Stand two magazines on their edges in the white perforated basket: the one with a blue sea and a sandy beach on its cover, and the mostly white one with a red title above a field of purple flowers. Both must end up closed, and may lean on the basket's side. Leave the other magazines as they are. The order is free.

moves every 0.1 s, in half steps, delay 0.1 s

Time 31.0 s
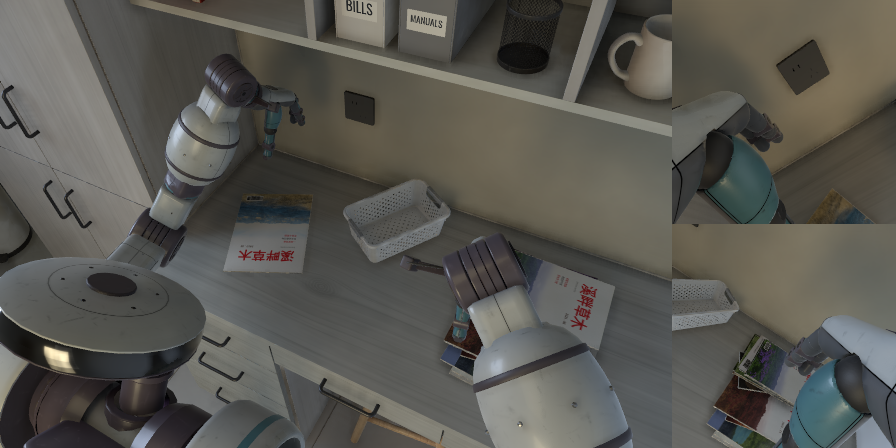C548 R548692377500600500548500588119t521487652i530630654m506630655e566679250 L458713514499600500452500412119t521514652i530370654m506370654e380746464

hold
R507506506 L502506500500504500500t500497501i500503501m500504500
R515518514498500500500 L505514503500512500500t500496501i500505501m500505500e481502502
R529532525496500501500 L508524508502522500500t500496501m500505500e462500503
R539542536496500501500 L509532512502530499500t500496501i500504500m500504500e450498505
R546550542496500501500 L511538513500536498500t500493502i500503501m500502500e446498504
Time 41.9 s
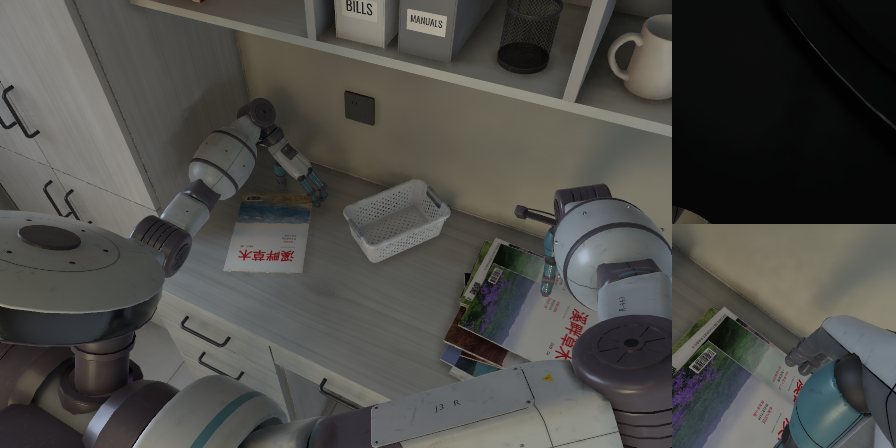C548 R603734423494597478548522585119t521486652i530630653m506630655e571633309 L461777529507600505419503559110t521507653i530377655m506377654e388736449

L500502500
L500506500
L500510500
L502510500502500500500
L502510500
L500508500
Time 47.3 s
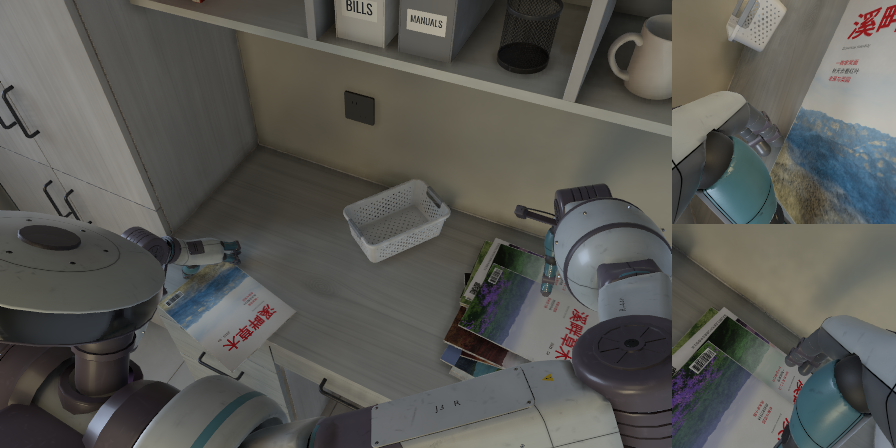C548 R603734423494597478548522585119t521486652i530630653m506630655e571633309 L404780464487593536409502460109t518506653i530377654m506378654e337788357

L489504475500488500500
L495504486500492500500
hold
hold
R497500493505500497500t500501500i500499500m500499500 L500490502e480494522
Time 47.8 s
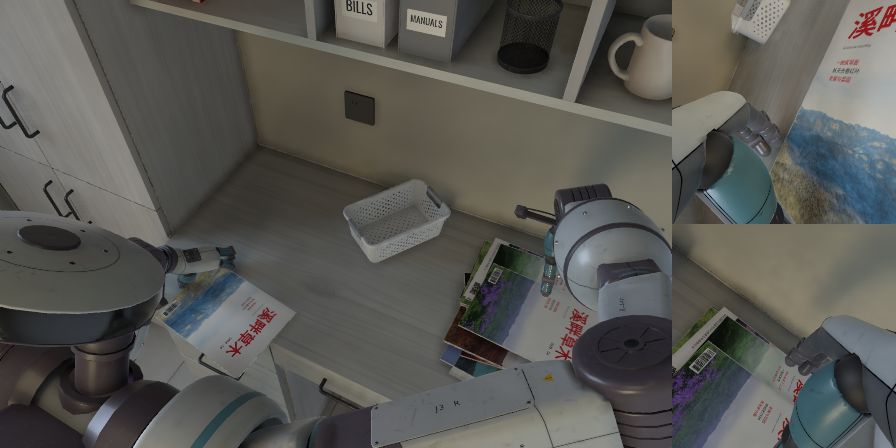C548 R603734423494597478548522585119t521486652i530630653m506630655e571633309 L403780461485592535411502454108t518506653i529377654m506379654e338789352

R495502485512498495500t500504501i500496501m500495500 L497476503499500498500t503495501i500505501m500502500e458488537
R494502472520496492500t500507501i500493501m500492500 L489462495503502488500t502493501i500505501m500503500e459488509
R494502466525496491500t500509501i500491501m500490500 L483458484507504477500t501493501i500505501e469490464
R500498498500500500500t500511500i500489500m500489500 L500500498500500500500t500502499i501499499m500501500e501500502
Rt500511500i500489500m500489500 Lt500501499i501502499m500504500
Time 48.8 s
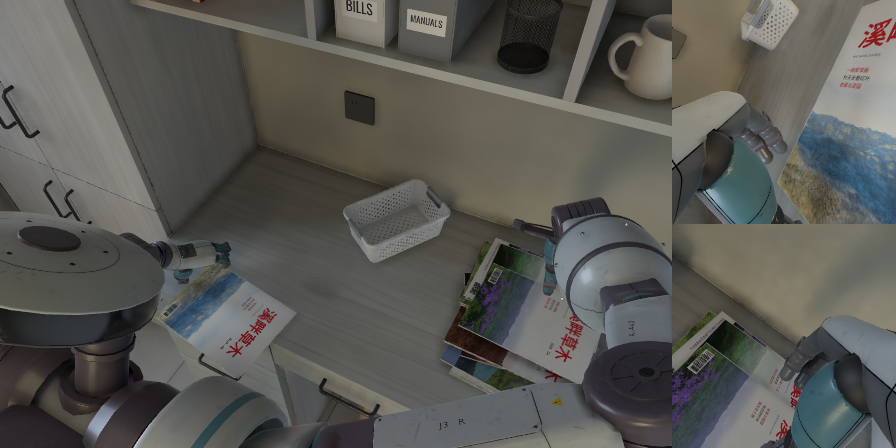C548 R603734420498599485547514587068t522513653i530602655m506602655e571633302 L402775460488593536411506455078t522492653i530393654m506395654e331787356

R500504502502500499500t500510500i500489500m500489500 L501496506t500490500i500511500m500511500
R498502491507500497500t500509500i500489500m500489500 L498482508t500490500i500511500m500511500
R495500476514498495500t500509500i500489500m500489500 L494466499503500495500t500491500i500511500m500511500
R494500466520496492500t500509500i500494500m500495500 L487458487506502483500t500491500i500511500m500505500
R492502465525496491500t500498500i500499500m500499500 L483462475508504473500t500491500i500505500m500505500
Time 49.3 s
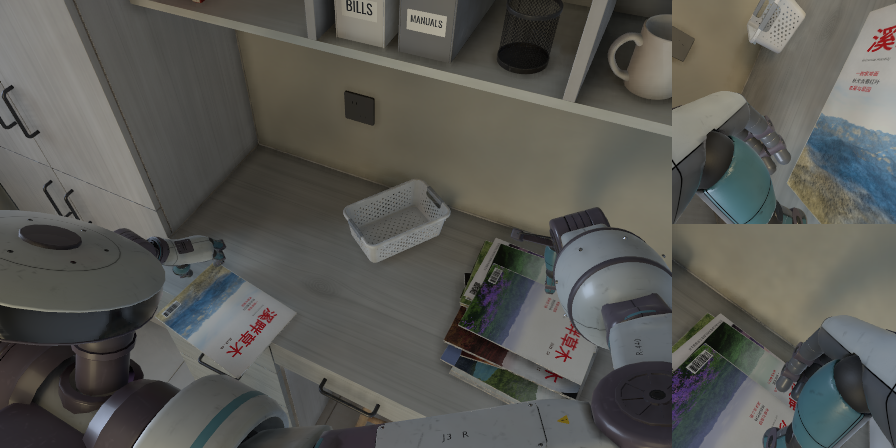C548 R602735417502600494547504588038t522528653i530586655m506586655e572636292 L401770460493593537411511456046t522477653i530410654m506411654e330787357

R490502465527496490500t500505499i500494499m500497499 L479472468510506467500t500492500i500504500m500504500e482494410
R490502465527496490500t500499500i500498500m500498500 L478480464512506466500t500493499i500505499m500505499
R492504463525496489500t500504500 L478484462513504464500t500501500i500501500m500501500e465478389
R492506463525496491500t500504500i500498500m500499500 L478486462513504464500t500499500i500501500e436464397
R492504465525496491500t501513498i500492498m500495499 L478486462513506464500t500493499i500503500m500502500e433454400
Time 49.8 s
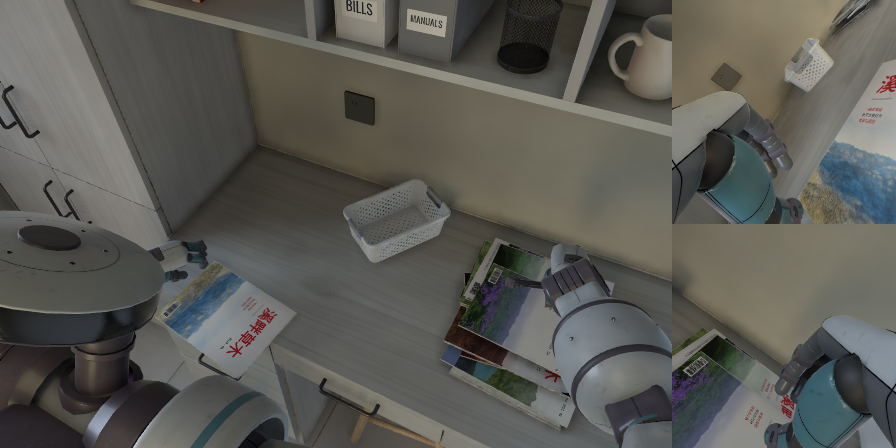C548 R600735409511598518542479588033t522531653i530583655m506584654e572654266 L397763452523586546417542463036t522471653i530415654m506415654e321782332

R492504463525496489500t500501500i500501500m499500500 L478484462513506464500t500499500i500500501m499500500e452454400
R492506463525496489500m500501500 L478484462513504464500i500499500m499500500e455450405
R493510461525496491500 L478486462513504464500m500499500e436438415
R493512461525496491500 L478490462513504464500i500499500e440436422
R491516461527496490500 L474500461511504463500e484454418
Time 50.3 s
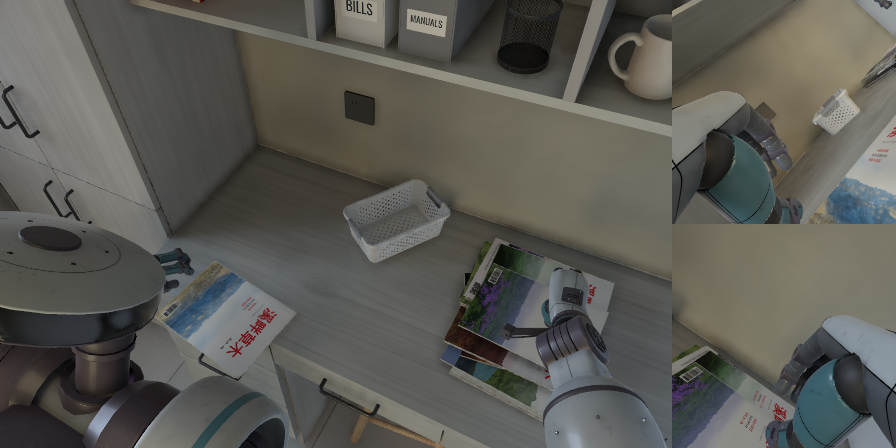C548 R598736400518590541536456582031t522532653i530584655m506584654e564682244 L393758441551568552434570473034t521469653i530415654m506415654e306768309

R492524457527496490500 L473512457511504463500e533476413
R493534453525496489500 L474520453513504464500e555486414
R492540449525496491500 L473526450513504464500e559488426
R490542448525496491500 L471532450513506464500e552488438
R489544450525496489500 L471532448513506464500e546490451
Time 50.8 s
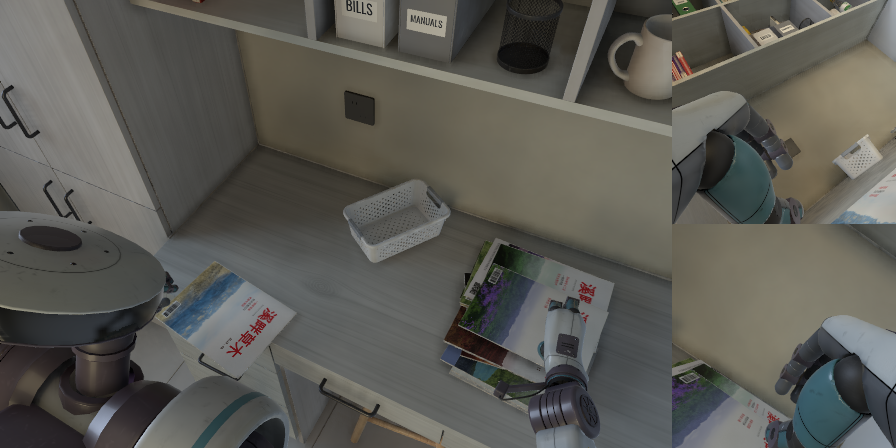C548 R595744388524574563527433569032t522532653i530584655m506584654e546711227 L386762427573539556462591486035t521469653i530415655m506415654e317763288

R489546450525496489500 L471532448511506463500e555498460
R490546448525496491500 L473532448511506463500e540500470
R492546449527496492500 L479538452512506466500e522500485
R489548452527496492500 L481550459509506469500e500500500
R491548467523496491500 L488562474507504477500e490506514
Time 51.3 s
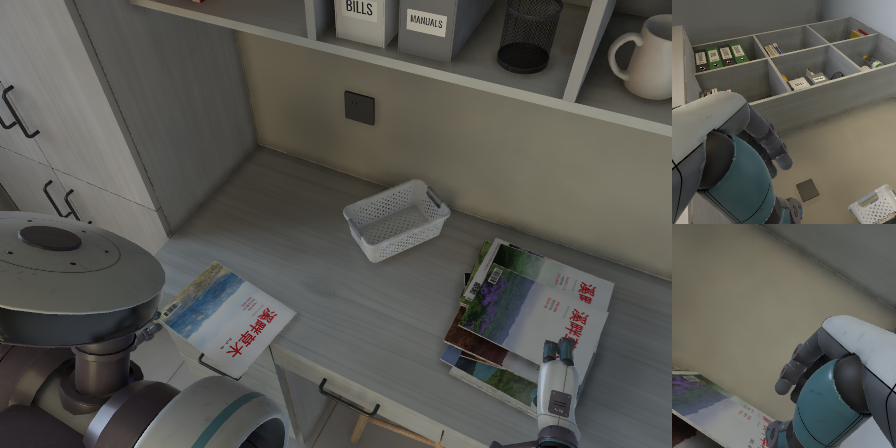C548 R592755376528555579519416551032t522532653i530584655m506584654e524734219 L380771415583510555490599496035t521469653i530415655m506415654e326762281

R499550487516496493500 L496572491503502486500e496518526
R503546503511498496500 L501568502501502494500e506522526
R503536507507500497500 L503552505500502498500e509520523
R501520506504500499500 L501532502e505510515
L500516500e499504506
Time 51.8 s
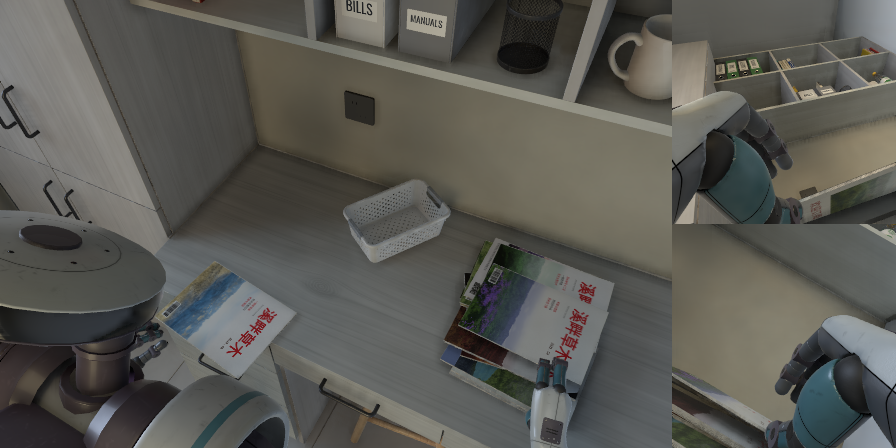C548 R592763377528547584515412544032t522532653i530584655m506584654e517744223 L380783415584505554496600498035t521469653i530415655m506415654e327766287

Le498500501
L500502500500500500500
hold
L500500500
R501504502 L505500503
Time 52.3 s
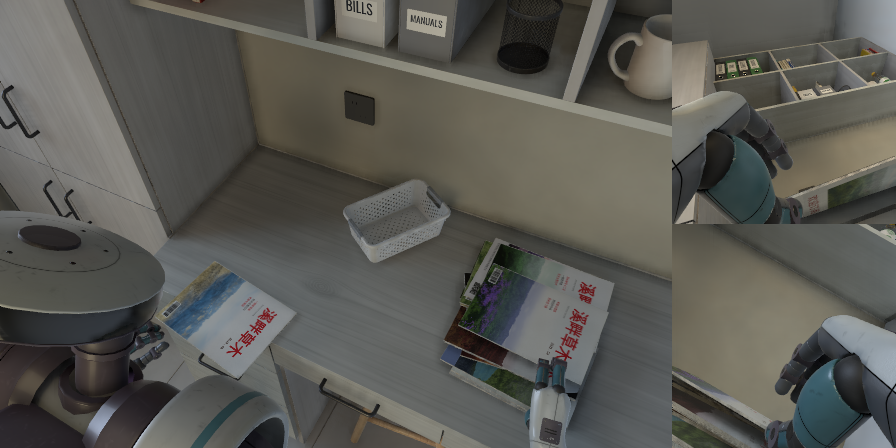C548 R593763377528547584515412544032t522532653i530584655m506584654e517744223 L380784415584505554495600498035t521469653i530415655m506415654e327767287

R504508511 L513500507
R507514522 L525500514
R511520533 L536500521e511514515
R513518540500498500500 L542500524e510516519
R515508543 L541502526
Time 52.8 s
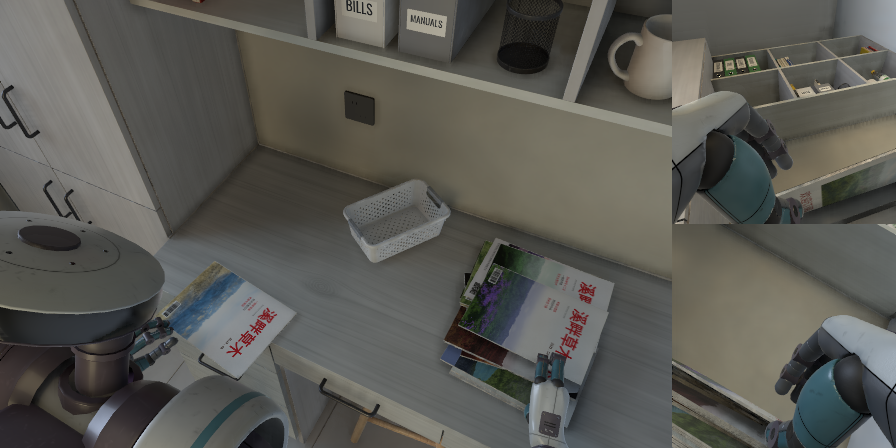C548 R595767383528547584515412544032t522532653i530584655m506584654e521748230 L387784419584505554496600498035t521469653i530415655m506415654e329770290

R514500544 L541500526
R514500544 L539500526
R514500544 L539500526
R514500544 L541500526e513516522
R513500540 L538500523e509512521
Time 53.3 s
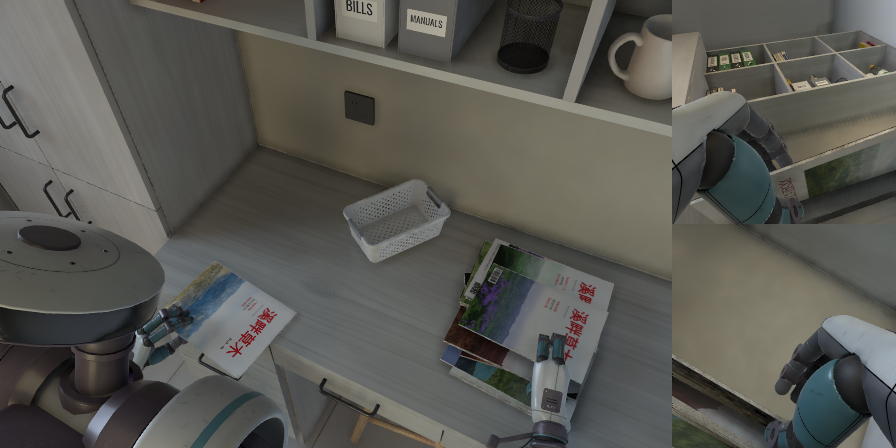C548 R599766395527547584515412544032t522532653i530584655m506584654e527751240 L398784426584505554496600498035t521469653i530415655m506415654e335775296

R509502531 L527500517
R506500518 L516500510
R502500509
L502498500
R500500500
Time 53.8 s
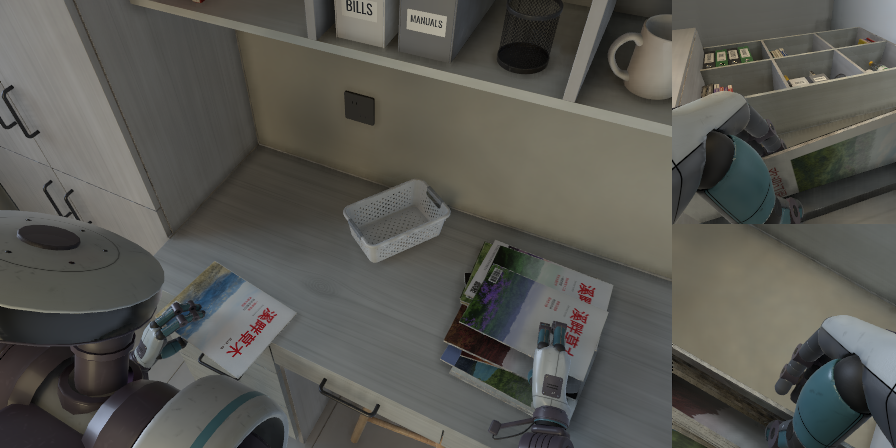C548 R600767400528547584515412545031t522532653i530584655m506584654e529752244 L402784428584505554495600498035t521469653i530415655m506415654e336776298

hold
Rt500503500i500496500m500497500 Lt500496500i500504500m500503500
Rt500504500i500495500m500496500 Lt500495500i500506500m500504500
Rt500504500i500495500m500496500 Lt500495500i500506500m500504500
Rt500504500i500495500m500496500 Lt500496500i500506500m500505500
Ri500495500m500496500 Lt500496500i500506500m500504500
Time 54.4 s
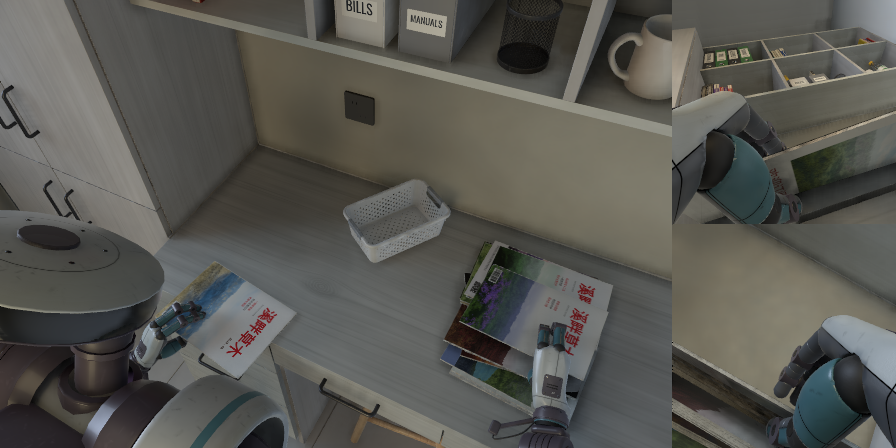C548 R600767400528547584515412545021t522537653i530578655m506579654e529752244 L402784428584505554495600498022t522464653i530422655m506420654e336776298

Rt500503500i500494500m500496500 Lt500496500i500506500m500505500
Rt499503500i500494500m500496500 Lt500496500i500506500m500505500
Rt499503500i500494500m500496500 Lt500496500i500506500m500505500
Rt500503500i500494500m500495500 Lt500496500i500506500m500505500
Rt500499500i500494500m500495500 Lt500496500i500507499m500505500
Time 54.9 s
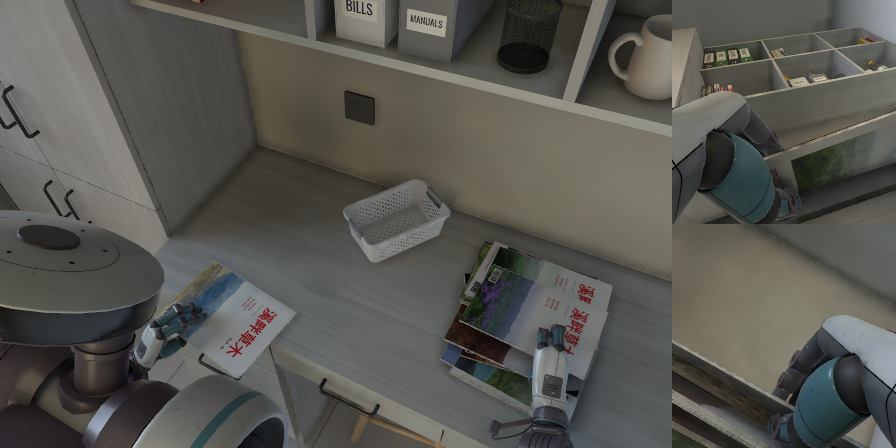C548 R600767400528547584515412545009t521541653i530569655m506573654e529752244 L402784428584505554495600498008t522458653i530431655m506428654e336776298

Ri500495499m500495500 Lt499496500m500505500
Ri500499499m500495500 Lt499496500i500502499m500505500
Rm500495500 Lt500495500m500505500
Ri500499500m500498500 Lt500496499i500504499m500501500
Rt501510498i500492498m500499499 Lt502487495i499511496m500503497
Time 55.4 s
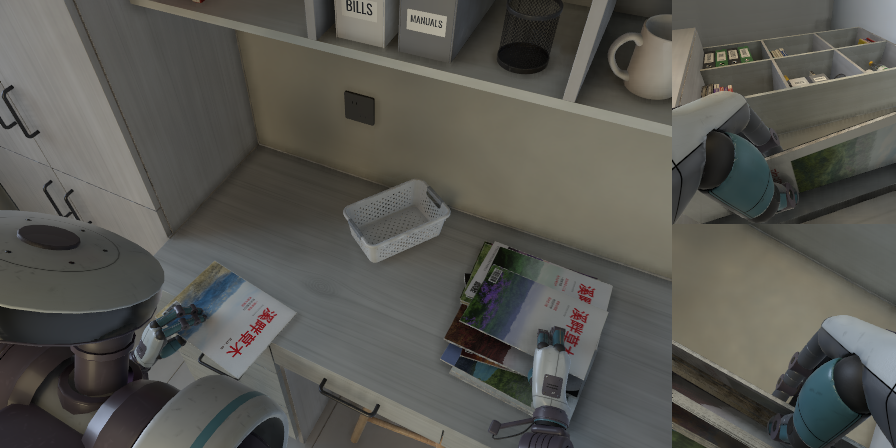C548 R600767400528547584515412544008t521539653i530568655m506567655e529752244 L402784428584505554495600498002t521454654i530433655m506432655e336776298

Rt502520494i499486495m500496497 Lt503478491i499517493m500506496
Rt503526491i499482492m500493496 Lt503475490i499518492m501508496
Rt502522492i499481492m500493496 Li499519492
Ri500480491m501492496
hold
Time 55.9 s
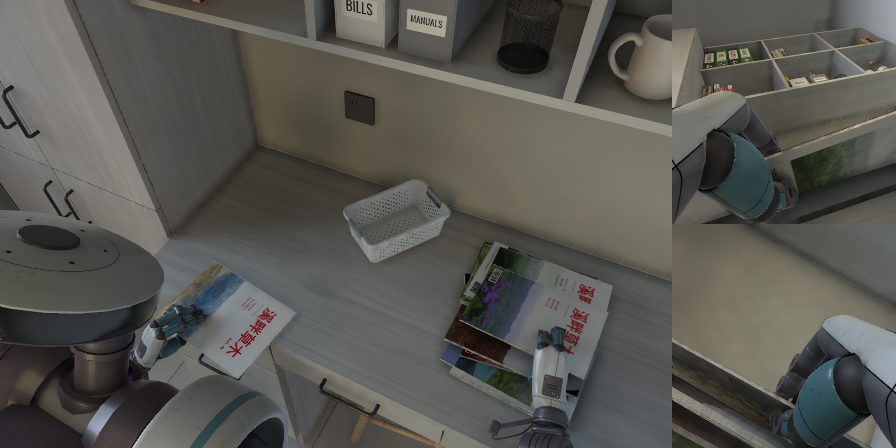C548 R600766400528546585514411543000t522545652i530566655m506566653e528752244 L402784428584505554496600498000t521453653i526435654m507434654e336776298

hold
hold
L500484502
L501462502
L502438500e486490489
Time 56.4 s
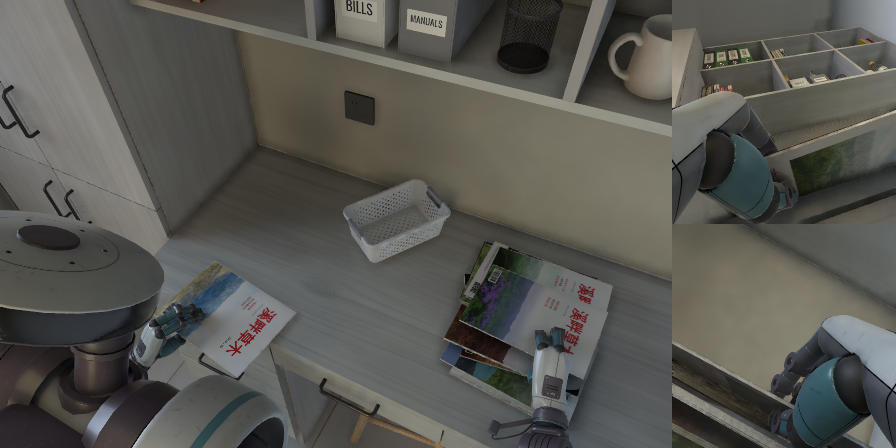C548 R600766400528545585515411542000t523545652i535565654m507565653e527753244 L402781429584505554495600498000t521453653i525435654m507434653e336776297

L504420501e480490487
L507412504502500500500e479492493
L513408507504502501500e481496504
L523404514509504504500e480504522
L533402518515504508500e478512542
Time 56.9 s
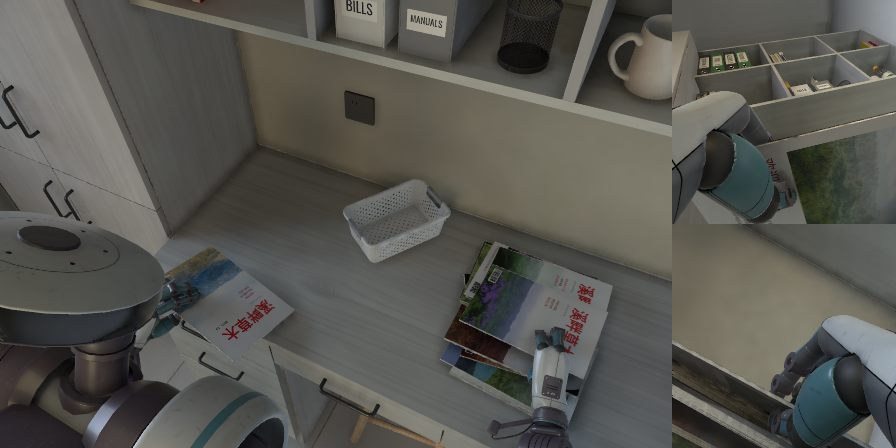C548 R600766400528545585515411542000t523544652i535565654m507565653e527753244 L406758430585506553492600501000t520453653i525435654m507433654e330774298

L538400521519504508500e472518559
Ri494480491m500494498 L538402523520504509500t503476490i504520491e469520571
L540402524520506511500e466518582
L540400524518506510500e463516594
Rt503521492i503482492m500494497 L540400524518506510500e461514606
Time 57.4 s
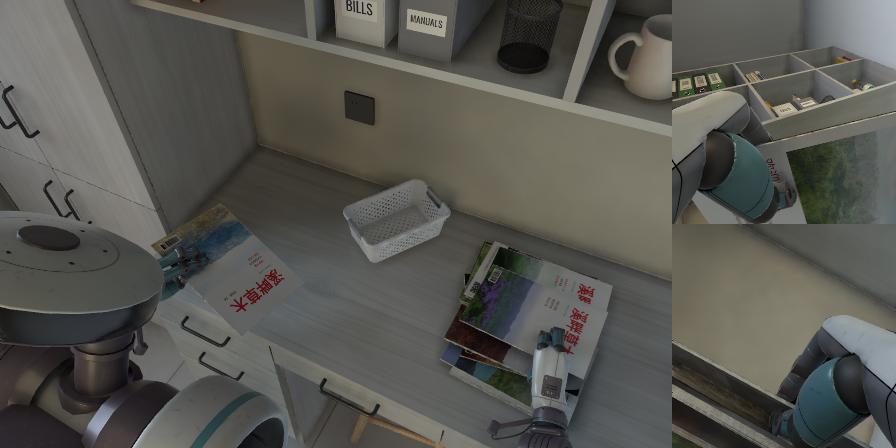C548 R600766400528545585514411543000t522544652i525564654m506565653e528753244 L416731436587506550483597518000t520453652i525435654m507433654e320778319

L542404524520506511500e459510622
L551410528522506511500e460504643
L560420535525506514500e464496662
Rt500522492i495481491 L566438540529508515500e478488670
L573456546531510518500
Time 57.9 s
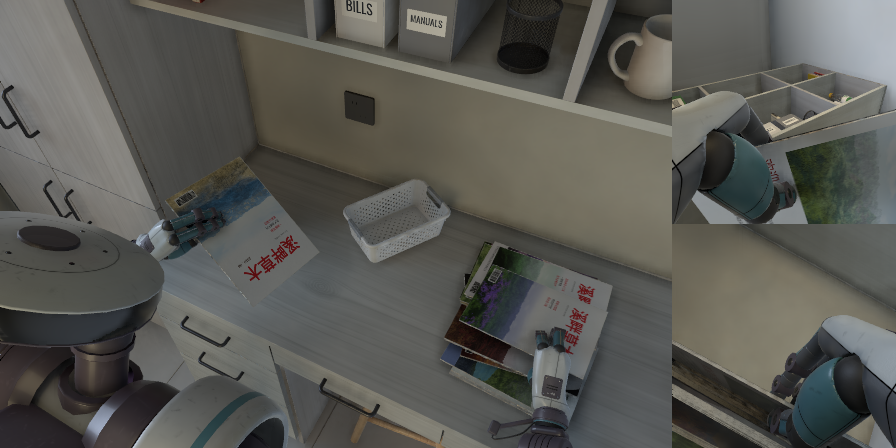C548 R600766400528545585515411542000t524544652i534564654m506565653e527753244 L431710444589507546473588539000t520453652i525435654m507433654e309778358

L577468549531510518500
L577472547530508520500e514466657
L577472547532508520500e517456654
Ri492480491 L575470547532510520500e524448650
L577470549530510520500e537446640
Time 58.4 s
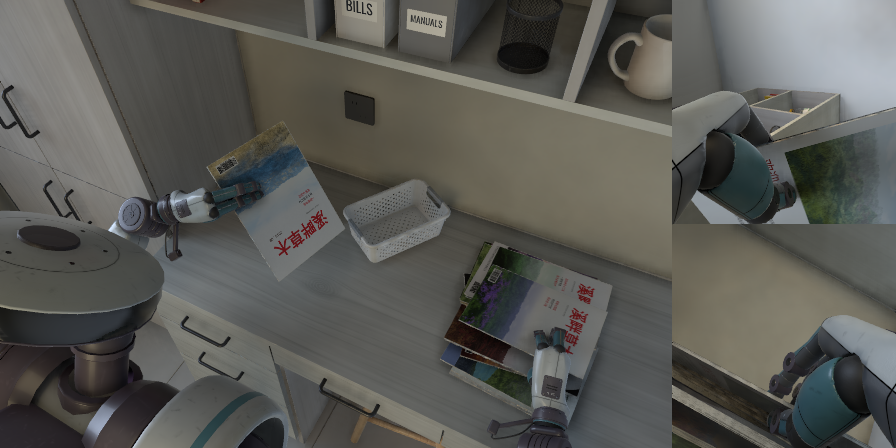C548 R600766400529544585515410542000t524544652i535564654m506564653e527754245 L451702456591511540463567564000t520453652i525435654m507433654e313768400

L577470547530510520500e545442632
L577470547532510520500
Ri498481490 L579472549532508520500
L586480553530508520500
L592490555528508519500
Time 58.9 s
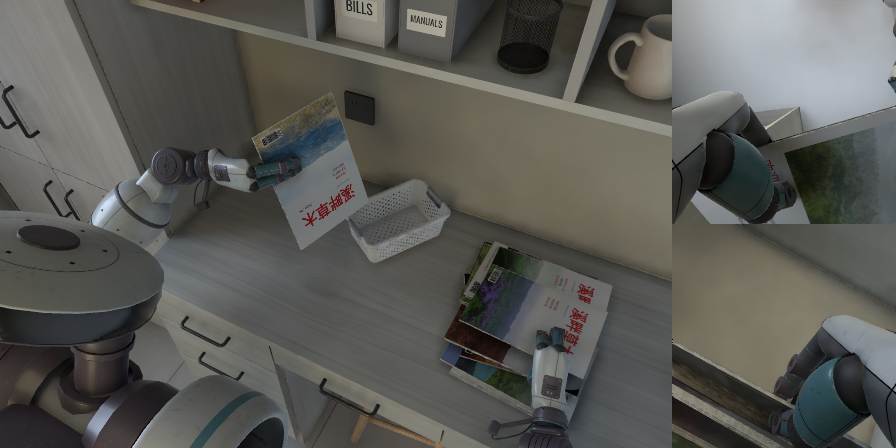C548 R600766400528545585514411542000t522544652i532564654m506565653e528753244 L472695468592516536460540583000t520452652i525435654m507433654e329754430

L594504555524508518500e585452576
L594514555523506516500e584458561
Ri496480491m500495498 L591520557522506513500e587464549
L594522555520506513500t502477491i503521491m499508496e590466544
L594522555520504513500e591462540
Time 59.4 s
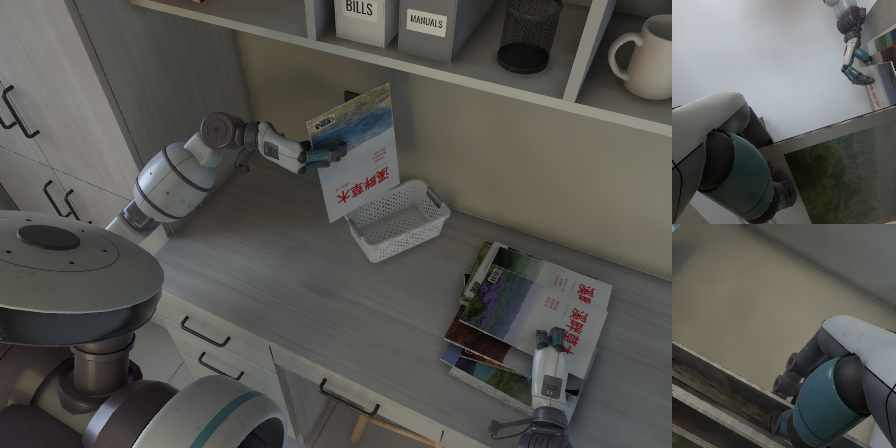C548 R600766400528545585514411543000t522544652i530565654m506565653e528753244 L499699484592521534463515592000t521453652i531436654m506433654e353743446

L592522553520504513500i501519492e588460535
L576518543516504512500i495510496m501508496
L554514531512502509500t503475490i496507496
L527506517i500514494m501508496
L509502506
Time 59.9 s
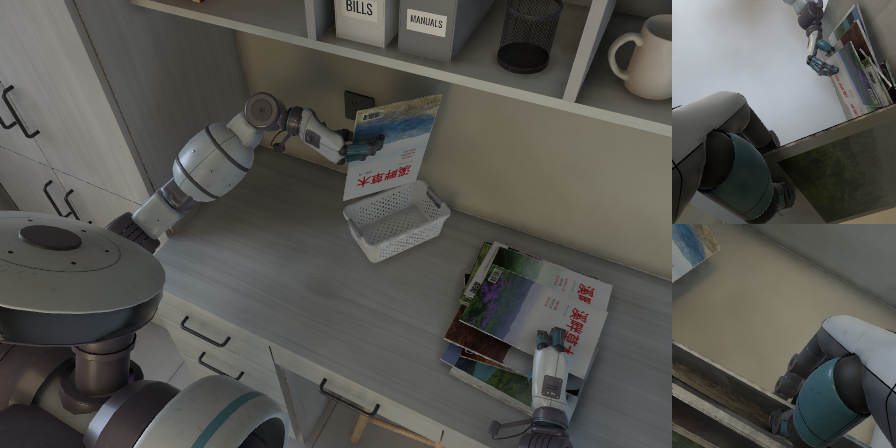C548 R600766400528545585514411543000t522544652i530565654m506565653e528753244 L514703492591524533465502594000t519453652i531436654m505432655e370736452

hold
Lt504476491i497514494
hold
hold
L499510504497498493500t505476491i499516493
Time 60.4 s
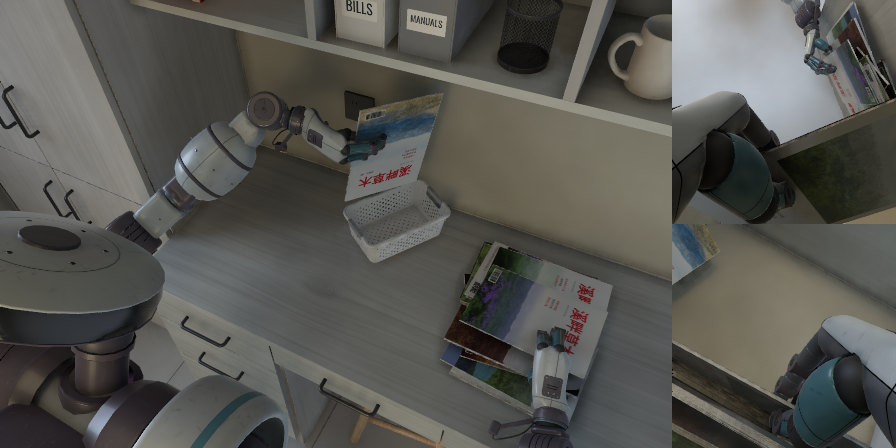C548 R600766400528545585514411543000t522544652i530565654m506565653e528753244 L514703492591524534464502593000t519453652i529436654m505432655e370736452

L494522507495498486500
L491540512491496479500
L488548516488496474500
L490556514489496479500
L493556513493498486500e501542463
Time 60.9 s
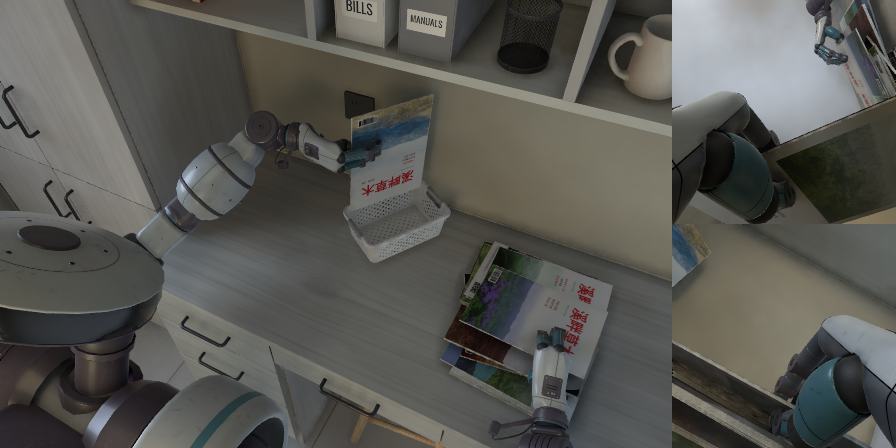C548 R600766400528545585514411543000t522544652i530565654m506565653e528753244 L511713495593512535464516592000t519453652i530436654m505432655e369750442

L495556511496498493500
L495556511
L495554511499500498500
L495552511497500497500
L495548511t506476491
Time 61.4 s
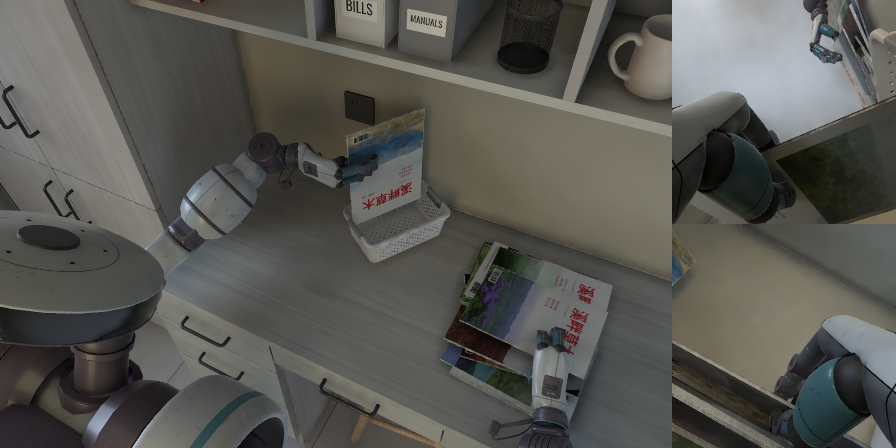C548 R600766400528545585514411543000t522544652i530565654m506565653e528753244 L510729499593509535464521591000t519453652i530436654m505432655e370756436

L495540511
L496528509e497504497
L496518507
L499510504
Rt501521493
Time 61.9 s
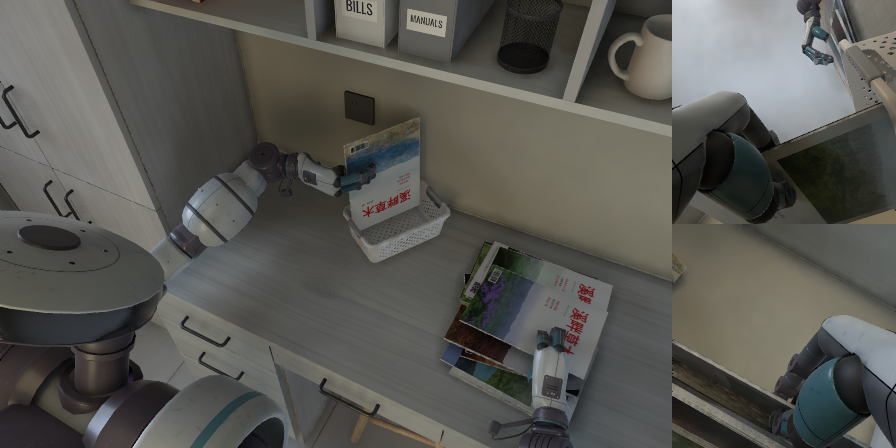C548 R600766400528545585514411543000t522544652i530565654m506565653e528753244 L509734501593509535464522591000t520453652i530436654m505432654e370758434

L500500500
hold
R500500500
R500486498500500500500
R499468496507500497500
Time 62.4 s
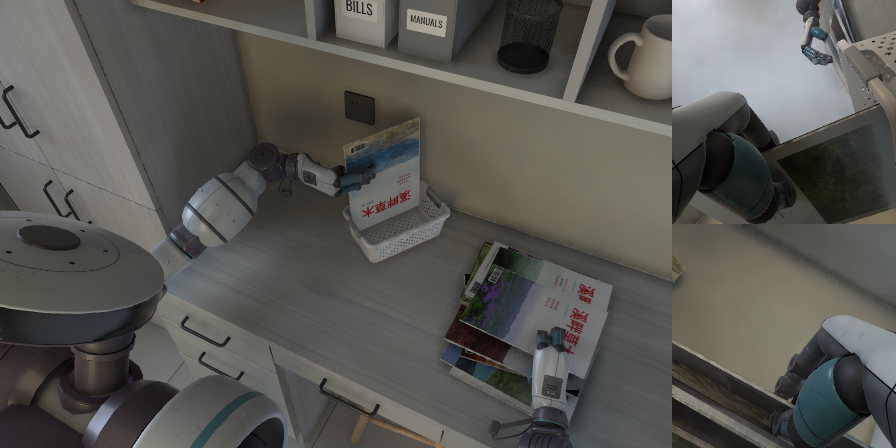C548 R600764399528543586514410541000t521544652i530564654m506564653e528753244 L509735501593509535464521591000t520453652i530436654m505432654e370758434

R497444493514502495500
R496424493520500492500 Lt507476491m502509495
R493414496521500489500
R491412502518500486500
R484412517507502481500
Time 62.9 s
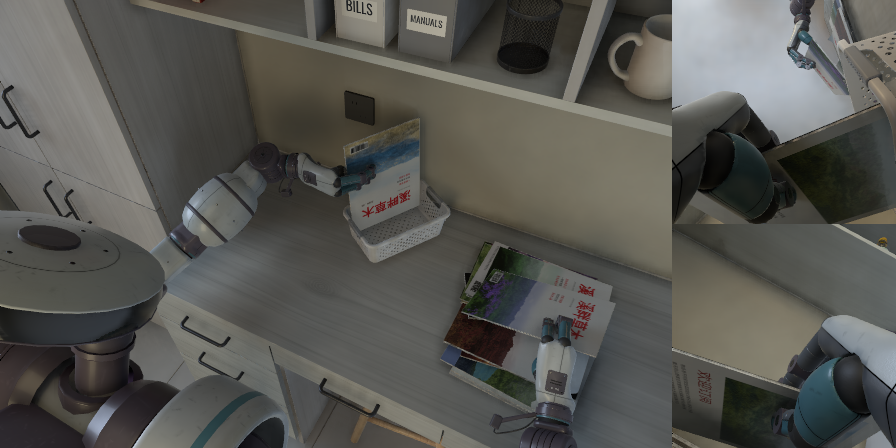C548 R599743399532527591505404526000t520545652i530561653m506566654e524757245 L509735501593509535464521591000t521453653i530436654m506432654e370758434

R479412530493504476500
R472414539484504472500t504521492m501493496
R470418540480504471500
R467426544480504471500
R460434548480504471500
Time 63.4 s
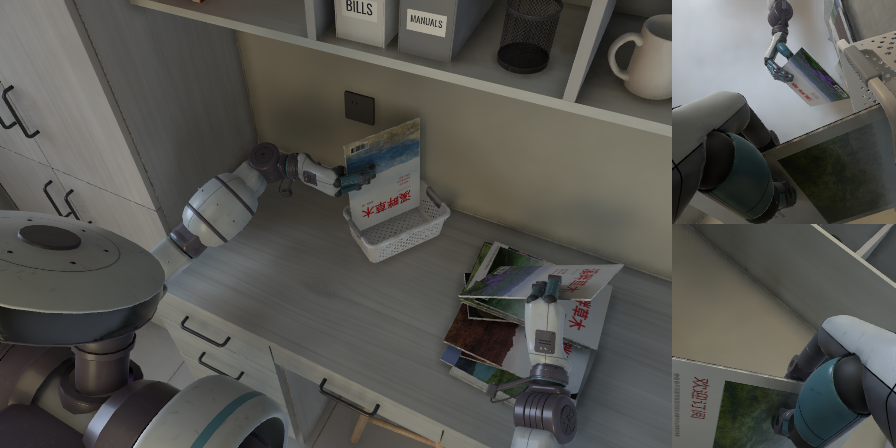C548 R592724408542530586485410540000t520545652i530561653m506567654e533750247 L509735501593509535464521591000t521453653i530436654m506432654e370758434

R450446556478504472500
R443456560478506472500
R438462563478506472500
R435466567477504474500
R432466568477504474500e569440555
